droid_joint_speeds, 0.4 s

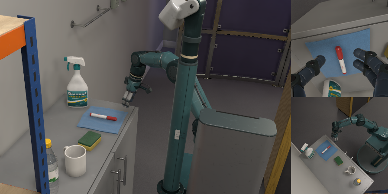R joints -26 -30 36 70 6 64 -117, 411 434 930, 1 19 -98, -99 15 2, 41, tips 0 -28 122, 10 27 123, -10 27 123. Torso joints 598. Camera -889 95 1695, 86 17 -48, 24 -97 7

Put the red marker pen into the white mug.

[-0.03, 0.09, 0.22, -0.30, 0.07, 0.07, -0.40, 0.61, 0.000, 0.000, 0.000, 0.000, 0.000, 0.000, 0.000, 0.000, 0.000, 0.000]
